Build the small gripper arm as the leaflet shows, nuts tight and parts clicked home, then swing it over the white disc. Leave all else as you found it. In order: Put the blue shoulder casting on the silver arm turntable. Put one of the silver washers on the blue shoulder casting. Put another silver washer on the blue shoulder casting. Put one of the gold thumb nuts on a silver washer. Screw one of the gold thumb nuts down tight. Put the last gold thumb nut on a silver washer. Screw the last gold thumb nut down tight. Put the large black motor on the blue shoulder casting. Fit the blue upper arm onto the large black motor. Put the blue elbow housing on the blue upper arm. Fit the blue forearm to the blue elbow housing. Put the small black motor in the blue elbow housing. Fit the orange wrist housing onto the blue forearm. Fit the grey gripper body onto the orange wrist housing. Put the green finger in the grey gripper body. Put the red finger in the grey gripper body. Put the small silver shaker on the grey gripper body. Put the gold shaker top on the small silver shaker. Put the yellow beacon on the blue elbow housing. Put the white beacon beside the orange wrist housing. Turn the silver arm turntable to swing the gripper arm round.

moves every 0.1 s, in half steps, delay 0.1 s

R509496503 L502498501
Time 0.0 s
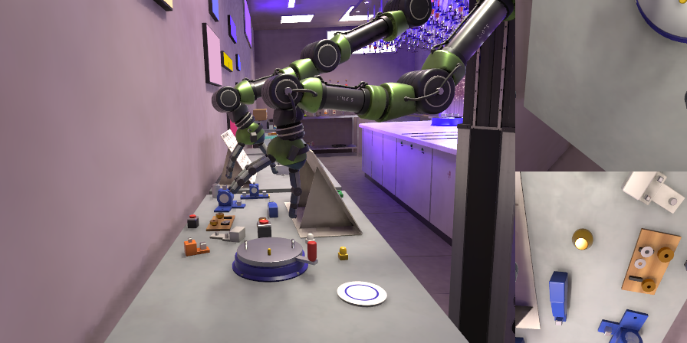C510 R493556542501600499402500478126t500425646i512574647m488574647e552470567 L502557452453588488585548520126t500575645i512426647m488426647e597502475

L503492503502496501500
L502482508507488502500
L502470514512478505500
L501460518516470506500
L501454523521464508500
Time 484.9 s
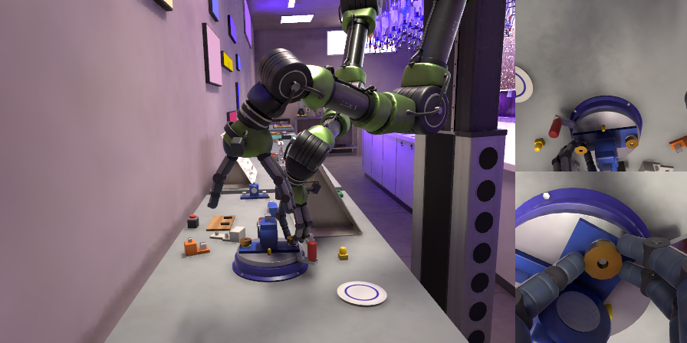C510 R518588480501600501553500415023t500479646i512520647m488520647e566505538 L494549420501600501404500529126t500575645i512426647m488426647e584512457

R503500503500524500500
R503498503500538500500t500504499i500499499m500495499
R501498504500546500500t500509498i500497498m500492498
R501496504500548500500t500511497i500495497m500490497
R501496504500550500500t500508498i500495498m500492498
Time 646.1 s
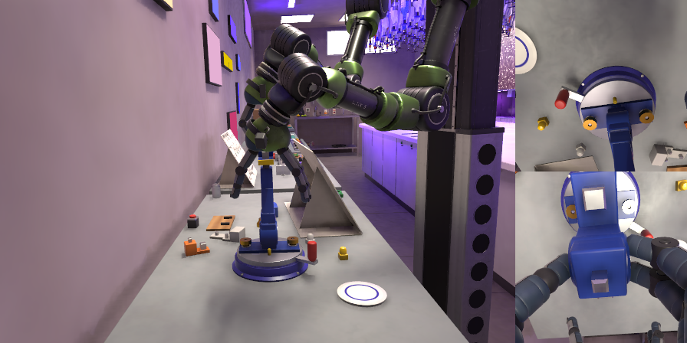C510 R503526484501600502600499496036t500473645i512525646m488525646e566499552 L503549438501600501404500529126t500575645i512426647m488426647e594511474

hold
R502498501
R502500499
R502502499
R502504499
R502506501
R502508501
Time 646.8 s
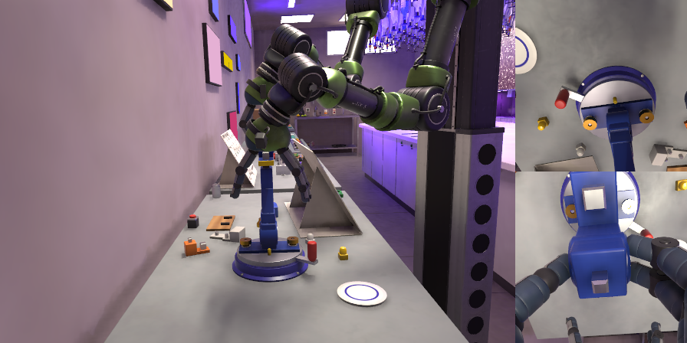C510 R503527484501600502600499496036t500473645i512525646m488525646e566499551 L503549438501600501404500529126t500575645i512426647m488426647e594511474

R503510503
R503508503
R503506503
R502506501
R502506501
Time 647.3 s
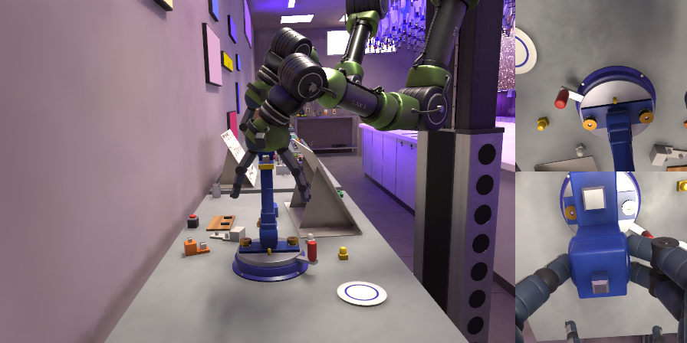C510 R503529484501600502600499496036t500473645i512525646m488525646e567499552 L503549438501600501404500529126t500575645i512426647m488426647e594511474

R502508501
R502508501
R501506502
R501506502
R500506500
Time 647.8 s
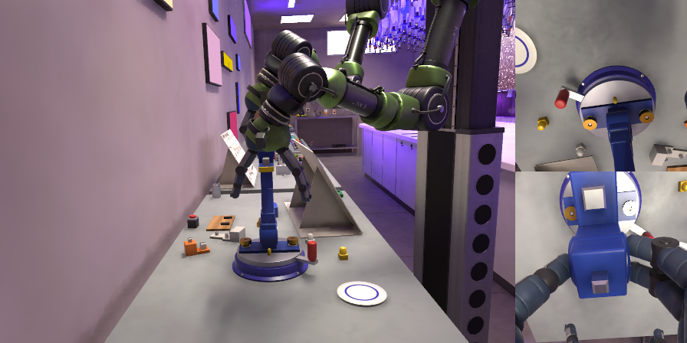C510 R503530484501600502600499496036t500473645i512525646m488525646e567499552 L503549438501600501404500529126t500575645i512426647m488426647e594511474

R500508500
R500508500
R501498502
hold
R502498499i500478492m500478492
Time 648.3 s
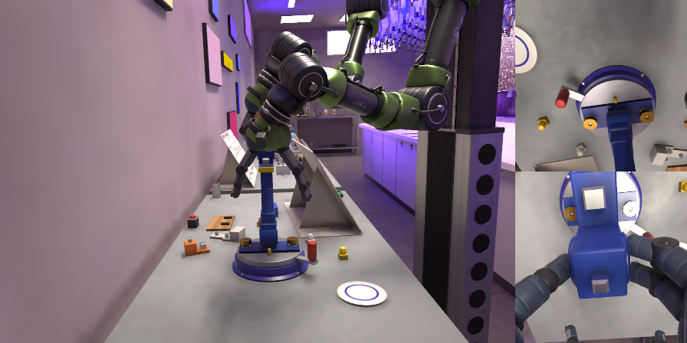C510 R503531484501600502600499496036t500473645i512525646m488525646e567499552 L503549438501600500404500529126t500575645i512426647m488426647e594511474

hold
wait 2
R501496498
R502494499
R502492499
R502490501
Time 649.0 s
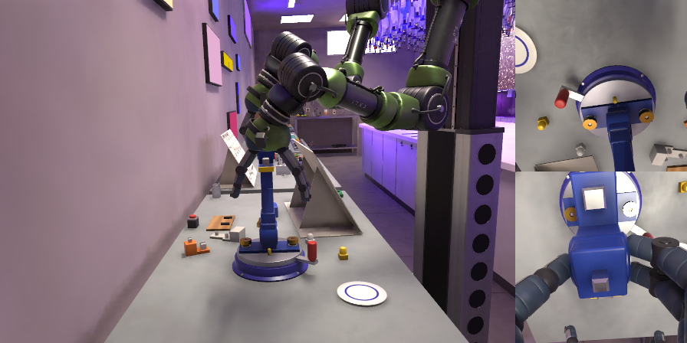C510 R503531484501600502600499496036t500473645i512525646m488525646e567499552 L503549438501600500404500529126t500575645i512426647m488426647e594511474

hold
R501488502
hold
hold
hold
